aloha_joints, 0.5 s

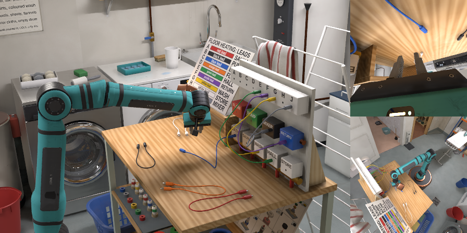R joints 18 4 100 39 72 -91, 729 -72 108, 31 54 -79, -88 48 -1, 29. Camera -379 -1627 932, 50 78 -37, 83 -56 -4
[0.310, 0.064, 1.742, 0.689, 1.256, -1.582, 0.26]

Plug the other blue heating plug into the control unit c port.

[0.258, 0.132, 1.732, 0.582, 1.517, -2.016, 0.26]
